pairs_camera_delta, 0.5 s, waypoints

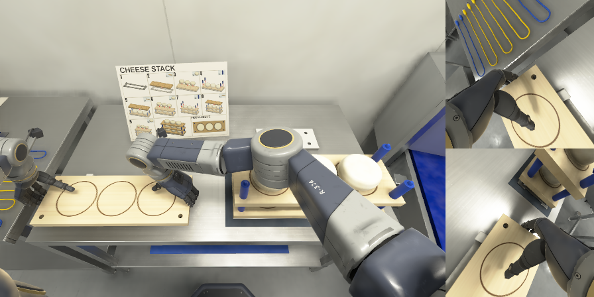R -159 140 697, -39 57 72, 92 25 31, 96, tips 15 -12 123, 21 111 122, 4 112 124, -13 111 120, -28 105 102. L -534 141 694, 39 57 72, 92 -25 -30, 96, tips 15 12 123, 21 -112 122, 4 -112 124, -12 -111 121, -28 -105 102. Base. Head 0 52. Camera 706, 0 -62 -78

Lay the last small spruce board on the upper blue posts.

R: position x=-9 y=-12 z=-16 rotation rx=+0.1 ry=-0.9 rz=+0.6 grip=-1 thumb thumb_x=+0 thumb_y=+0 thumb_z=+1 index index_x=+0 index_y=-11 index_z=+4 middle middle_x=+0 middle_y=-12 middle_z=+2 ring ring_x=+1 ring_y=-7 ring_z=+3 little little_x=+0 little_y=+1 little_z=-1 | L: position x=+9 y=-12 z=-14 rotation rx=+0.0 ry=+0.7 rz=-0.4 grip=-2 thumb thumb_x=+0 thumb_y=+0 thumb_z=+0 index index_x=+0 index_y=+12 index_z=+4 middle middle_x=-1 middle_y=+12 middle_z=+2 ring ring_x=+0 ring_y=+8 ring_z=+1 little little_x=+0 little_y=+0 little_z=+0 | base forward=+0 left=+0 turn_left=+0.0 | head pan=+0.2 tilt=+0.0
